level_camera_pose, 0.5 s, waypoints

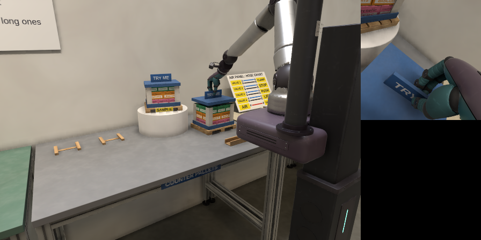R 186 240 1311, 1 100 3, -54 -2 84, 0, tips 15 39 124, 25 54 125, 6 53 125, -10 43 56, -22 42 51. Base. Camera 1275, -1 29 96, 100 3 0
R547560578501600503446498584000t500500500i500500500m500500500r500500500l500500500 B500500500

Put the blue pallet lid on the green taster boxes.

R547563577501600503446498584000t501525489i497489495m499485491r500499500l501499501
